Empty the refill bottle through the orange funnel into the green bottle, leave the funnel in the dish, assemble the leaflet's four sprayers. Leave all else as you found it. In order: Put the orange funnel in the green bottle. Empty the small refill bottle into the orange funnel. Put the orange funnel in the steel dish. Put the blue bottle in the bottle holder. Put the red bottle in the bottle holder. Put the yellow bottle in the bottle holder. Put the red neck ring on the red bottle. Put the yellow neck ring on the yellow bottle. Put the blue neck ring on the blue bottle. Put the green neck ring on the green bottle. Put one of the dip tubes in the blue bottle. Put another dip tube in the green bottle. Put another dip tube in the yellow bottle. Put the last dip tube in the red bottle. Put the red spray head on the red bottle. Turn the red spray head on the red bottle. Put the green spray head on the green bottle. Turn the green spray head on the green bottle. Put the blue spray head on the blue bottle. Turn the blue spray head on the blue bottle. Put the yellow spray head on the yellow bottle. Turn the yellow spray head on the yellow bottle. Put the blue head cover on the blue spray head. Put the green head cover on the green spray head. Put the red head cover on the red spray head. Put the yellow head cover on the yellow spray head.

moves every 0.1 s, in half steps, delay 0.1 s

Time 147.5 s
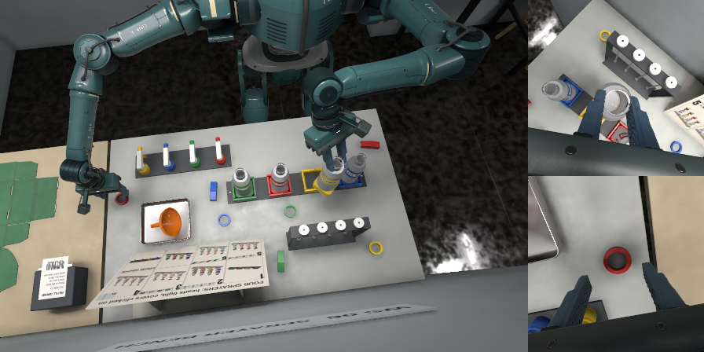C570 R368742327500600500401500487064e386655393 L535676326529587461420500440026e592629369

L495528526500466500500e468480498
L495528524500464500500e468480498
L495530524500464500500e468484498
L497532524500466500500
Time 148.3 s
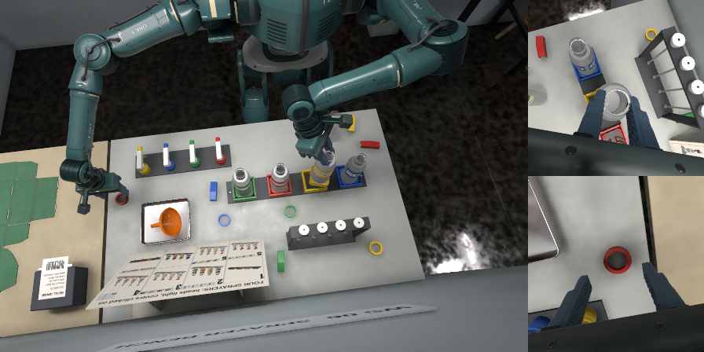C570 R368742327500600500401500487064e386656393 L533690337545587481461500408026e579624368

L497538522500470500500
L496536518500474500500
L496538514500480500500
L497536508500488500500
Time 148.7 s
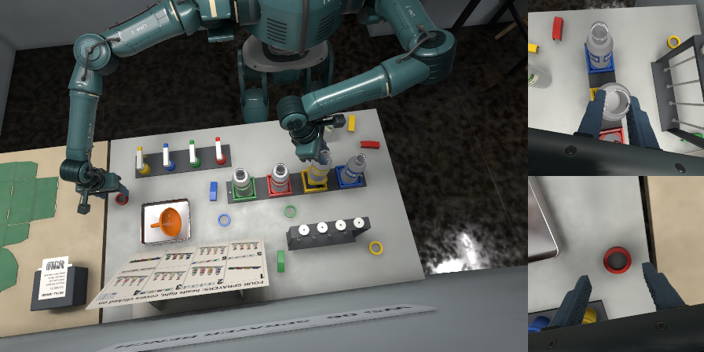C570 R368742327500600500401500487064e386655393 L532698341548587490481500402026e576629366

L499532504500494502500
L500526502
L502520502
L500514500
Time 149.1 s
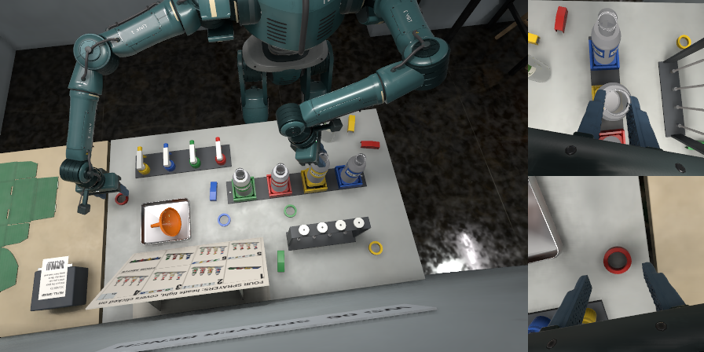C570 R368742327500600500401500487064e386655393 L532705342548588492485499401026e575633365

L500508500
hold
hold
hold
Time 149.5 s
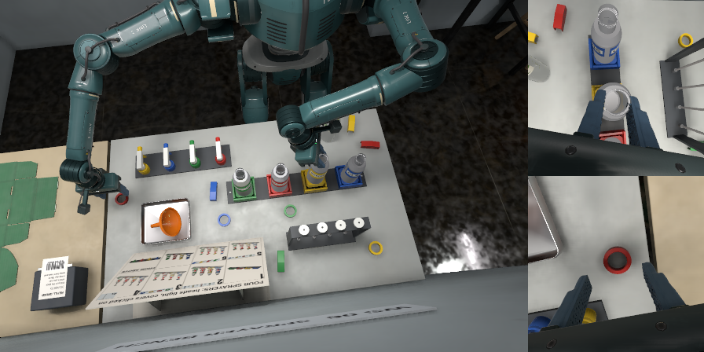C570 R368742327500600500401500487064e386655393 L532706342548588492485499401026e575634365

L502500500
L502502500
L502506500
L502510500
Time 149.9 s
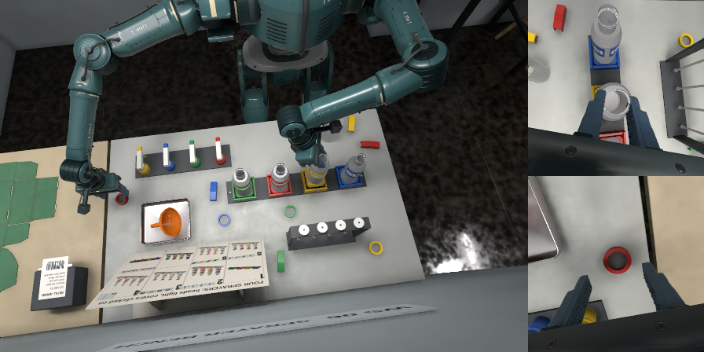C570 R368742327500600500401500487064e386655393 L533707342548588492485499401026e575634365

L500510500
L500512500
L500512500
L500512500
